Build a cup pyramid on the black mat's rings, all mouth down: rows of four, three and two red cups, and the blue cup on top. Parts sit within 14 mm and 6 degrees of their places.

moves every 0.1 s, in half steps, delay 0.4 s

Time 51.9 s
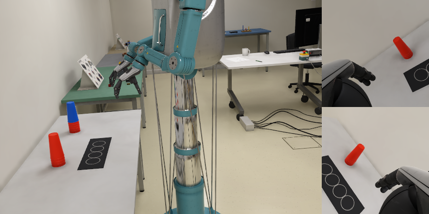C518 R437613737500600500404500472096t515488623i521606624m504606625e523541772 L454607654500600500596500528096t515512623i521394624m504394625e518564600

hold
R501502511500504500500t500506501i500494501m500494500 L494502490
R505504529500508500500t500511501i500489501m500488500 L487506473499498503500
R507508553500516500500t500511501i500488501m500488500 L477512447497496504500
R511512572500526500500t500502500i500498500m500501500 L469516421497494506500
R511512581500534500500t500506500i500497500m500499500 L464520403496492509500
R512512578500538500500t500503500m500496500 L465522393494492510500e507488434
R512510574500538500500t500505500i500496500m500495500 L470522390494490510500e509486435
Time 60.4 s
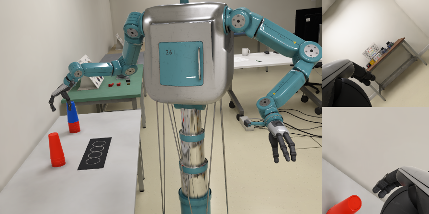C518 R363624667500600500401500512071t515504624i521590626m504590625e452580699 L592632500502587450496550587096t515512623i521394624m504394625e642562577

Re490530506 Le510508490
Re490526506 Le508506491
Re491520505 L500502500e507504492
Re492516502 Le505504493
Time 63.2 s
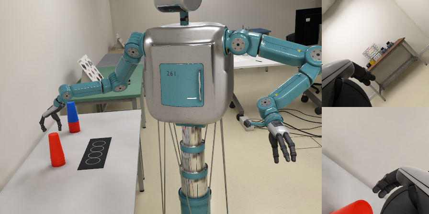C518 R345652671500600500401500512071t515504624i521590626m504590625e438599692 L592632500503587450496550586096t515512623i521394624m504394625e648566572

R500520500
R499538498t500505500i500496500m500495500
R497554499t500504500i500496500m500495500
R498554501t500504500i500496500m500495500
R500544500t500504500i500496500m500495500
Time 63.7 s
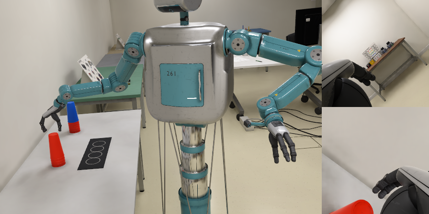C518 R345654671500600500401500512067t515506624i521588626m504588625e438600692 L592632500503587450496550586096t515512623i521394624m504394625e648566572

R502526499t500504500i500495500m500495500
R502512499t500499500i500495500m500495500
Ri500495500m500499500
Rt500502500i500499500
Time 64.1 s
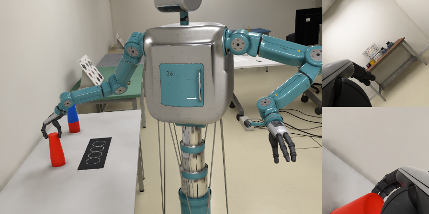C518 R344664671500600500401500512056t515511624i521583626m504582626e437602689 L592632500503587450496550586096t515512623i521394624m504394625e648566572

Rt500507500i500499500m500499500
hold
Ri500497500m500498500
Rm500497499
hold
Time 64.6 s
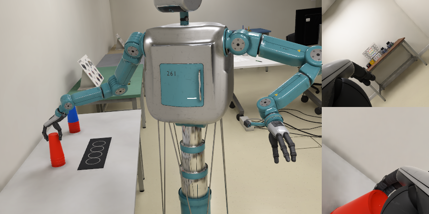C518 R344666670500600500401500512053t515511624i521579626m504579626e437603687 L592632500503587450496550586096t515512623i521394624m504394625e648566572

R500498500
R498488501
R498472501
R499442498e499482526
R500418500
R500398500
R500388500
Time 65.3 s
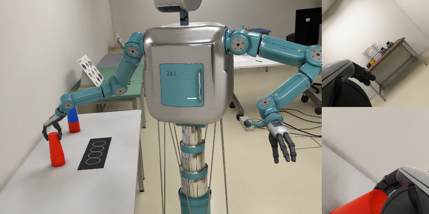C518 R344664671500600500401500512051t515512625i521579626m504578625e437603688 L592632500503587450496550586096t515512623i521394624m504394625e648566572

R500388500
R502396503
R512418516
R523444533
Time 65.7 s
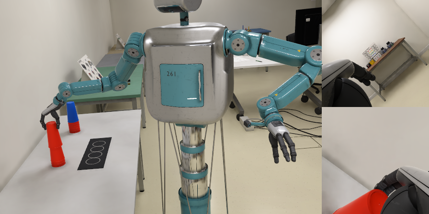C518 R344646671500600500401500512051t515512625i521579626m504578625e437598694 L592632500503587450496550586096t515512623i521394624m504394625e648566572

R539474556502502499500
R551500575500504500500
R561524585500504500500e580504533
R562540586500504500500
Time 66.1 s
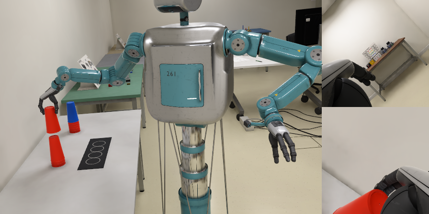C518 R346627673500600500401500512051t515512625i521579626m504578625e436593698 L592632500503587450496550586096t515512623i521394624m504394625e648566572

R560554583
R558564578502504499500
R557568573501506497500
R559570572
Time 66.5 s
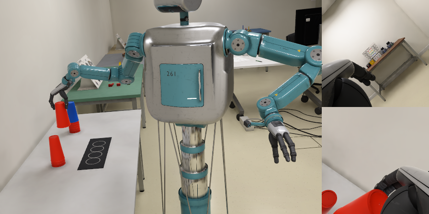C518 R357628689500600500401500515051t515512625i521579626m504578625e448593705 L592632500503587450496550586096t515512623i521394624m504394625e648566572

R559570572500504500500
R559570572500504500500
R561570571500504500500
R560570570500504500500
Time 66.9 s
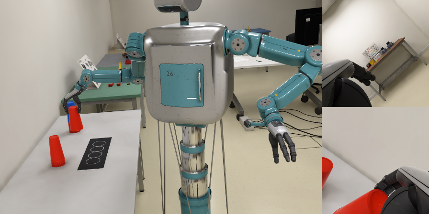C518 R369641705501600500402500518051t515512625i521579626m504578625e464595707 L592632500503587450496550586096t515512623i521394624m504394625e648566572

R555570565
R548566558
R536556539
R521542520
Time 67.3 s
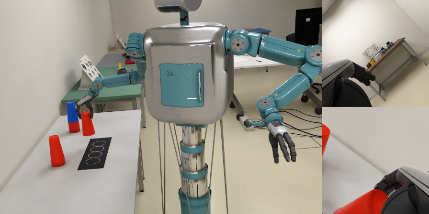C518 R382656720501600500402501520051t515512625i521579626m504578625e475595707 L592632500503587450496550586096t515512623i521394624m504394625e648566572

R507522508
hold
hold
hold
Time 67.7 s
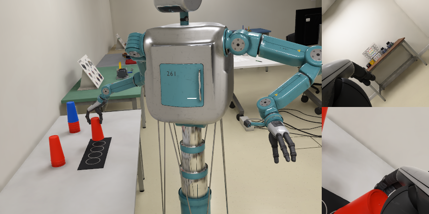C518 R391669730500600500402500521051t515512625i521579626m504578625e479595706 L592632500503587450496550586096t515512623i521394624m504394625e648566572

R499514503497502502500
R499530503492502502500
R499532503
R498522501
hold
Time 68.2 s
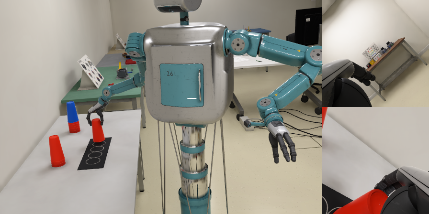C518 R391671731500600500402500521051t515512625i521579626m504578625e478596706 L592632500503587450496550586096t515512623i521394624m504394625e648566572

R500504500
R500500500
hold
hold
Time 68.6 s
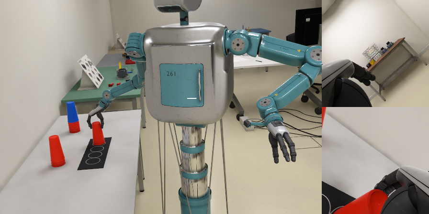C518 R391676731499600497402500522051t515512625i521579626m504578625e475597705 L592632500503587450496550586096t515512623i521394624m504394625e648566572

Rt500502500i500499500m500499500
Rt500499500i500499500m500499500
Ri500501500m500501500
Rt500499500i500502500m500502500
Rt500498500i500503500m500503500
Rt500497500i500503500m500503500
Rt500492500i500509500m500509500
Rt500494500i500509500m500509500
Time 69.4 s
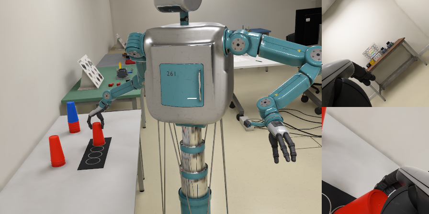C518 R391677731499600497402500522054t515511625i521580626m504579625e475597705 L592632500503587450496550586096t515512623i521394624m504394625e648566572

hold
hold
R500492500
R500474500
R500454500
